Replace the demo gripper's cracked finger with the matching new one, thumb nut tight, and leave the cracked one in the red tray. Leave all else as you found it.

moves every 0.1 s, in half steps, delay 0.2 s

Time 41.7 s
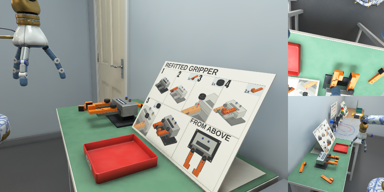C514 R411520398500600500483500599142t500418647i571541647m429541647e331445411

hold
B502499503
B509496510
B518492519
B526488528
B533485536
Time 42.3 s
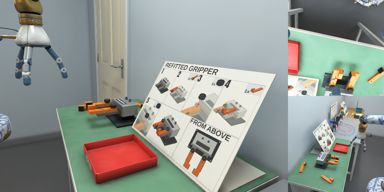C514 R415520400500600500480500598142t500418647i571541647m429541647e336445410

B538483542
B542482546
B543482547
B543482546
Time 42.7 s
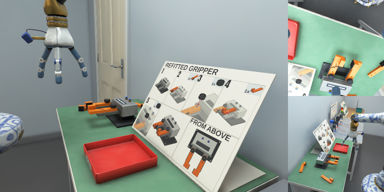C514 R433520410500600500468500595142t500418647i571541647m429541647e352445411

B541482544
B536484539
B529487532
B522490524
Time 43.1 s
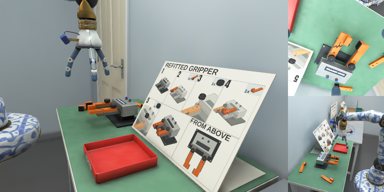C514 R451520423500600500456500590142t500418647i571541647m429541647e371445413

B514494515
hold
hold
hold
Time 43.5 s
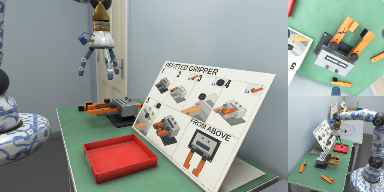C514 R457520429500600500452500588142t500418647i571541647m429541647e377445415

hold
hold
hold
R502502502500512500500t500504500i497498500m503498500
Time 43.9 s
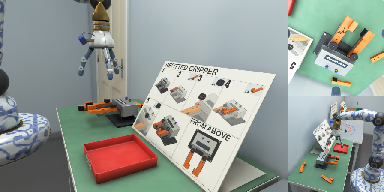C514 R456520429500600500452500588142t500418647i571541647m429541647e377445415

R504504502500528500500t500509500i492495500m508495500
R504504504500548500500t500512500i490494500m510494500
R505506507500566500500t500510500i491495500m509495500
R507510511500582500500t500507500i491495500m509495500
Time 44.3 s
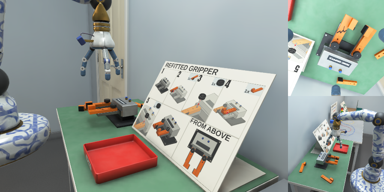C514 R457521429500600500471500596130t500427647i563536647m437536647e378445415

R509510511500594500500t500505500i491495500m509495500
R509510511500598498500t500505500i491495500m509495500
R509510511500598498500t500506500i491495500m509495500
R507512511500598500500t500507500i491495500m509495500
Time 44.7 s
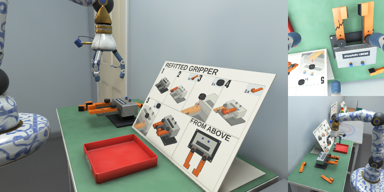C514 R459523432501600500538500593107t500436647i552530647m448530647e380445416

R509512511500598500500t500508500i491495500m509495500
R509512511500598498500t500508500i490494500m510494500
R507512511500598498500t500508500i490494500m510494500
R507512509500600500500t500508500i490494500m510494500
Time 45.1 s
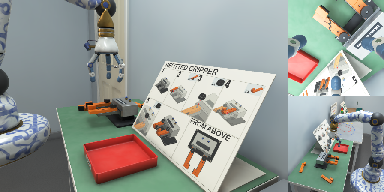C514 R460526434501600500591500542085t500445647i542524647m458524647e382446418

R507512509500600500500t500508500i489494500m511494500
R507514509500598498500t500511500i489494500m511494500
R505514507500598498500t500512499i490494499m510494499
R505514507500598498500t500513499i495497499m505497499
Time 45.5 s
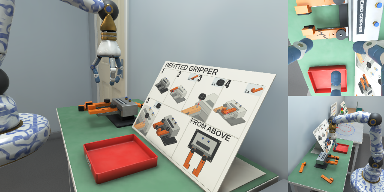C514 R462529436500600499595500468059t500456647i529517647m471517647e385447420

R505516507500598498500t500513500i497498500m503498500
R503516506500598498500t500503499i495497498m505497498
R504516504500598500500t500513495i479488490m521488490
R502516502500598500500t500503500i500500501m500500501
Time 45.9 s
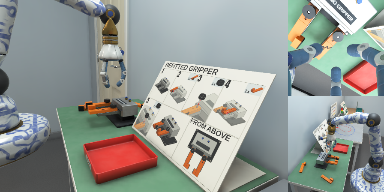C514 R463532438500600499548499412039t500470646i523513646m477513646e386447421

R502518502500598498500t500509498i492495497m508495497
R502518502500600498500t500498503i511506505m489506505
R502516502500600498500
R502516500500598498500i508505503m492505503
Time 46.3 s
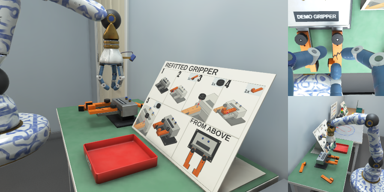C514 R463536438500600500475499403022t500477645i515508644m485508644e388448424

R500518500500598498500
R500518502500598500500
R500516502500592500500
R500512500500570500500e500504518
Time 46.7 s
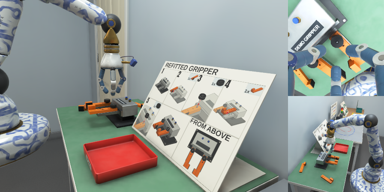C514 R464540439500600500416500446036t500474647i522513647m478513647e389449426

R498510500500546500500e495508544
R500506500500534500500e492512564
R500502502498522498500e492512553
R500500500498512498500
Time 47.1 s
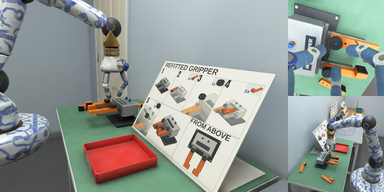C514 R464543439499600501401500485036t500474647i523513647m477513647e388450435

R500500498500506500500
hold
hold
hold
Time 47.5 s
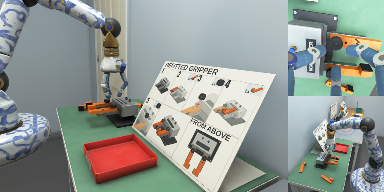C514 R464543439500600500400500491036t500474647i523513647m477513647e388451438

R500512498e502506518
R500526496e506512531
R500540496e510516533
R498546496500502500500e512518532
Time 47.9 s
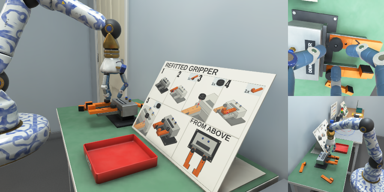C514 R464546438500600500400500491036t500474647i523513647m477513647e388453441

R498534498e510514521
R500516500
hold
Rt500499500
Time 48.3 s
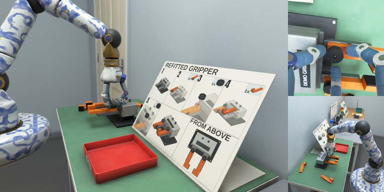C514 R464553438500600500400500491036t500474647i523513647m477513647e391456446

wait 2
Rt500505500i495497500m505497500
hold
Rt500505500i495497500m505497500
Rt500499500i495497500m505497500
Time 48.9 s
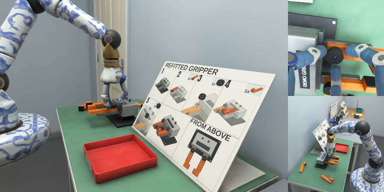C514 R464553438500600500400500491029t500477647i520511647m480511647e391456446

Rt500503498i496498498m504498498
Rt500508496i492495495m508495495
R500500500i492495495
Rt500507498i494496497m504497498
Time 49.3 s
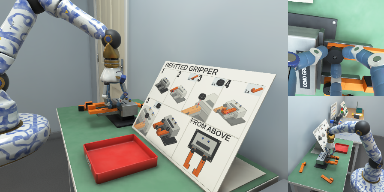C514 R464553438500600500400500491023t500478646i516510646m485509645e391456446

R500498500500474500500t500507498i493496497m505497498
R502498498500426500500
R502500498500394500500t500508497i493494496m506496497
R502500500500386500500i492492495m508495495
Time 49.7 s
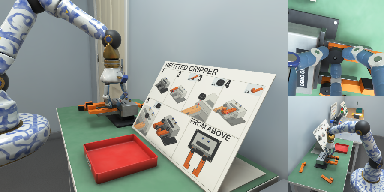C514 R464553438500600500406500466022t500479646i515511646m485509645e391455444

R502498500500386500500t500509496i491491494m509494494
R502498500502384500500i490490494m510493494
R502498502502384500500
R502498502500384500500
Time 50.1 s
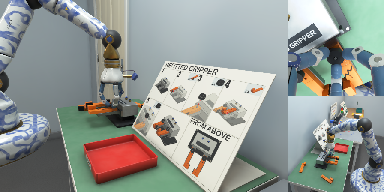C514 R464553437500600500465500406021t500480646i515511646m485509645e392453437

R502498502500384500500i491490494
R502498502500384500500
R502498504500384500500
R502498504500384502500
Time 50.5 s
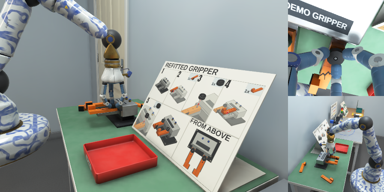C514 R464553437500600500550500413021t500480646i515511646m485509645e393451432

R502500504500384502500
R500500504502384500500
R500498504502384500500
R500498504500384502500
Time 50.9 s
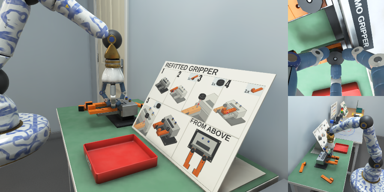C514 R465553437500600500599500483021t500480646i515511645m485509645e394451428

R498500504500384502500i492489495m511494495
R498500504500384500500
R498498502500386500500
R498498502500384502500
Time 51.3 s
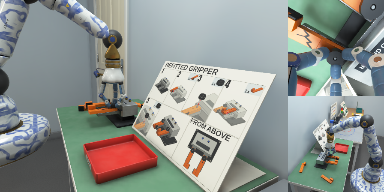C514 R465553438500600500575500566021t500480646i515510645m485509645e395451425

R498500502500384502500
R496500500500384500500
R496500500502384500500
R498500500500386502500
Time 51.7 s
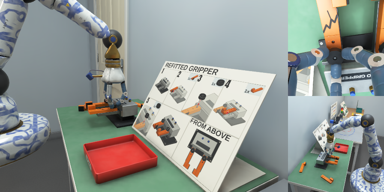C514 R465553438501600500497500600021t500479646i515509646m486509645e395450422

R498500498500386502500
R498500498500384500500
R500500498500384500500
R500500498500384500500e501500494
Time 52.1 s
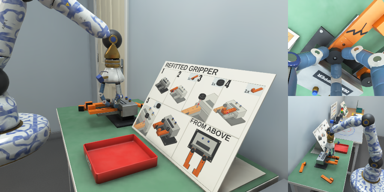C514 R464553438500600500422500562021t500479646i516509646m486509645e396450419

R502500498500400500500
R502500498500430500500m509493495
R502500498500452500500
R502502498500458500500e510504463
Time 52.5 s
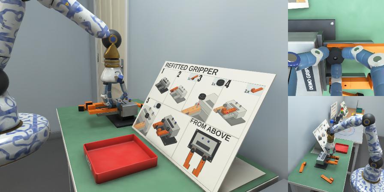C514 R464553438500600500400500494021t500480646i516510646m486509645e396451417

R502502498502458500500e523510428
R504500498502462500500e526516418
R504500500500478500500
R504500500e506506481
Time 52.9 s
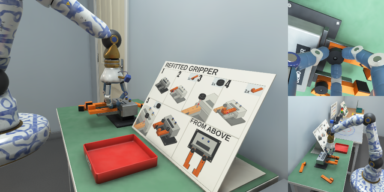C514 R464553437500600500407500464021t500480646i516510646m486509645e400452405

R504500500502500498500
hold
R504500500500500500500
hold
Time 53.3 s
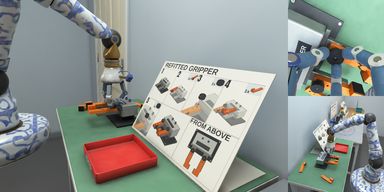C514 R464553437500600500408500461021t500480646i515510646m486509645e400453403

hold
R502494500t500507497i493493496m507494496
R500488500500510500500t500502499i498497499m502498499
R500486500500550500500t500499500i501500500m499500500
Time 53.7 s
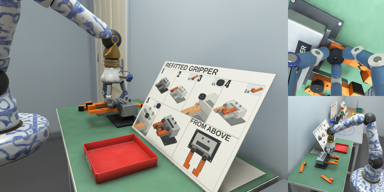C514 R464552437500600500408500460021t500480646i516510646m486509645e400453403

R500484502500594500500t500499500i501501500m499501500
R500488502500614500500t500498500i501502500m499500500
R500494502500616500500t500495500i506503500m494503500
R500496502500616500500m494503500
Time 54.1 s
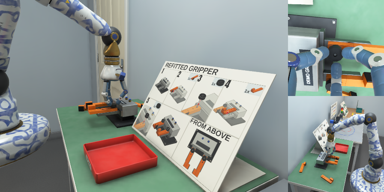C514 R464550438500600500402500518024t500478646i517511646m484510646e398451407

R500498502500616500500i505502500m494503500
R502500502500616500500t500499501m497502501
R502500500500616500500m498501501
R502500500500616500500
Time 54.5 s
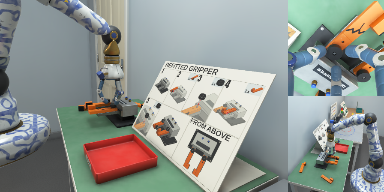C514 R464549438500600501451499587036t500474646i522513646m478513646e396451411

R502500500500616500500
R502500500500614500500
R502500500500616500500
R500500498500616500500
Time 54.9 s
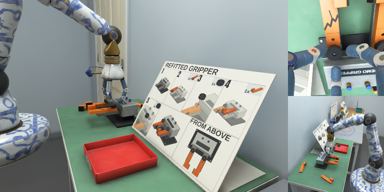C514 R464549438500600501536499593037t500474647i523513646m477513647e396450414

R500500498500616500500
R500500498500616500500
R502500498500616500500
R500498500500614500500e500500504
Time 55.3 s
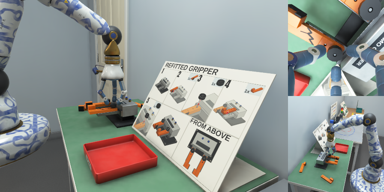C514 R464550438500600500595500531037t500474647i523513646m477513647e395450417

R500498500500614500500
R498500498500616500500
R498500498500616500500
R498500498500616500500
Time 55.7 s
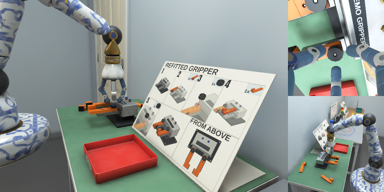C514 R465549438500600500585500447037t500474647i523513646m477513647e395450418

R500500498500616500500
R498500500500616500500
R498500500498616500500
R498500500498616498500
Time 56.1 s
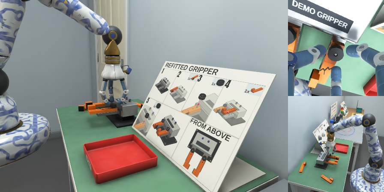C514 R464550437500600501514501401037t500474647i523513646m477513647e394450421

R498500502500616498500
R498498502500616500500
R500498500500610500500
R500502500500584500500
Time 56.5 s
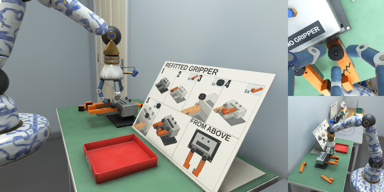C514 R464549438500600500432500426037t500474647i523513646m477513647e393450424

R500504500500556500500
R500504502500542500500
R500504500500540500500e496504534
R498504500498538500500e492510568
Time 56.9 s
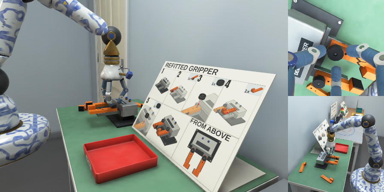C514 R464550438500600501405500469037t500474647i523513646m477513647e393450426

R500504504498534500500e489516575
R500508502e496516552
R500512498500506500500e501510526
hold
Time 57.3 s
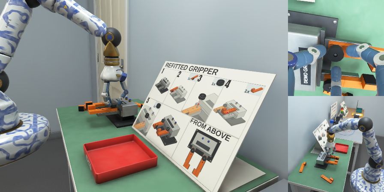C514 R464552438500600500400500491037t500474647i523513646m477513647e391453439

Rt500499500
R500502500t500498500
hold
hold
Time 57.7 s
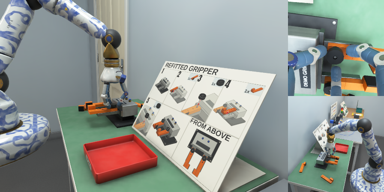C514 R464553438500600500400500492036t500475646i523513646m477513647e391453440

hold
R502500500t500497501
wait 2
Rt500502501i497498500m503498500
Rt500503501i496498500m504497500
Rt500504500i496498500m504497500
Rt500506500i496498500m504497500
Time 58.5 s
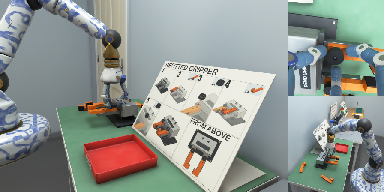C514 R464553438500600500400500492032t500476647i521512646m479512647e391453440

Rt500505500i496497500m505498500
Rt500500499i496497500m504498500
Rt500504498i496497498m504498498
Rt500509496i492495495m508495495
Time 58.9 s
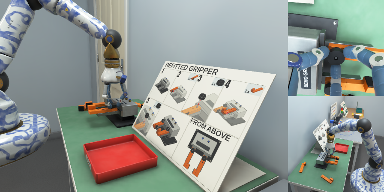C514 R464553438500600500400500492024t500479647i517510647m484509647e392453440

Rt500511496i490494495m509495495
Rt500509496i492495495m507496496
R500498500500484500500i491495496
R500498500500442500500
R500498498500402500500i491494495m508496496
R502498500500386500500t500509497i491492495m509496496
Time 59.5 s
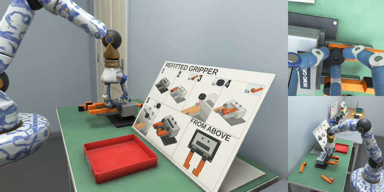C514 R464553438500600500402500481022t500481646i517511646m485508646e392453439

R502498500500384500500t500510496i490491494m511495494
R502498500500384500500i489490494m512494494
R502498500500384500500
R502498500502384500500
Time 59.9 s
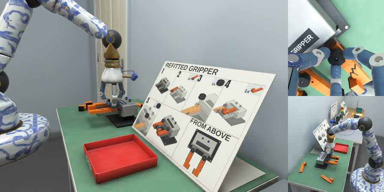C514 R464553438500600500449500414022t500482646i516511646m484509646e393452433

R502498500502386500500
R502498500500384500500
R502498502500384500500
R504498502500384500500
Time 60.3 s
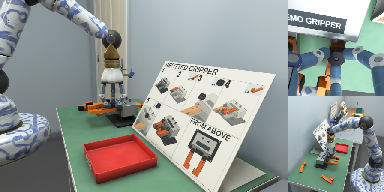C514 R464553437500600500534500406021t500482646i516511646m484508646e393451429

R504498502500384500500i490489494m513495494
R502498504500384500500
R502498504500384502500
R502498504500384502500
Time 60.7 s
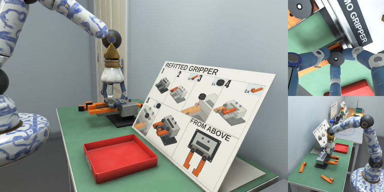C514 R464553437500600500594500466021t500481646i515511646m483508646e394451426

R500498504502384500500
R500498504502384500500
R500498504500384500500i491490494m514496493
R498498504500384500500
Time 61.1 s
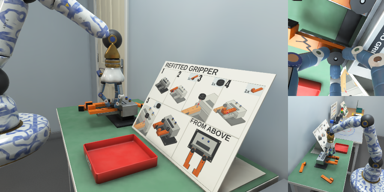C514 R465553437500600500586500551022t500481646i515510646m484508646e395451423

R498498504500384500500
R498498504500384502500
R498498502500384502500m513497494
R496498502500384500500
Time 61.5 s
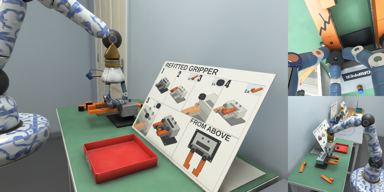C514 R465553438501600500516500599021t500480647i516510646m484508646e396450420

R496498502502384500500
R496498500500384502500
R498498500500384500500
R498498500500384500500
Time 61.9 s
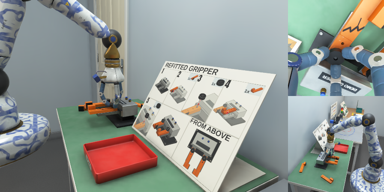C514 R464553438500600500434500575022t500480647i516509646m485508645e396451417

R498498498500394500500
R498498498500422500500t500511495m511496495
R498498498500448500500
R500500498500458502500
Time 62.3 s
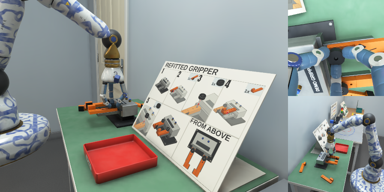C514 R464553438500600500400500503022t500481646i517509646m485509645e396451414

R500500498500458502500e515506461
R498500498500458500500e523512428
R500498498502472500500e517512440
hold
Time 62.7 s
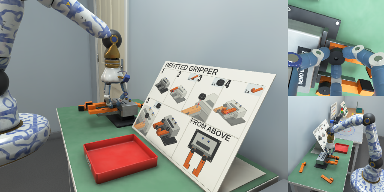C514 R464553438500600499405500469021t500481646i517510646m485509646e399452406

R500500500500498500500
hold
R500498498t500509496m510496495
R500494498t500504498i495496497m504498498
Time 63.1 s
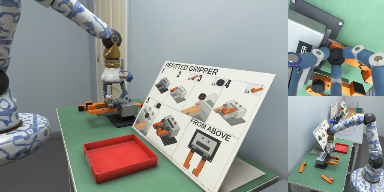C514 R464553438500600500408500461021t500481646i517510646m485509646e400453403

R500488498500502500500t500499500i501500500m500501500
R500486498500536500500i501501500m499501500
R498486500500582500500t500499500i502501500m499501500
R498490502500608500500t500498500m499501500
